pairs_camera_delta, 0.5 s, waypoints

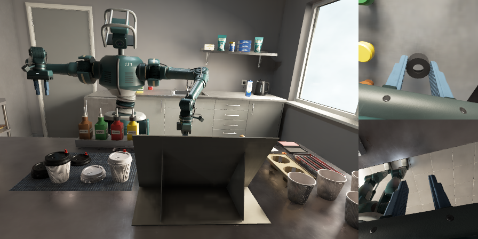R -748 -146 1140, -5 96 27, -100 -3 -8, 36. L 27 126 1095, -5 96 27, 7 27 -96, 36. Base. Camera 467, 5 -96 -27

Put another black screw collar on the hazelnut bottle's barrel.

R: position x=+0 y=+0 z=+0 | L: position x=-92 y=-168 z=-39 rotation rx=+0.0 ry=+7.8 rz=+2.0 grip=-36 | base forward=+0 left=+0 turn_left=+0.0
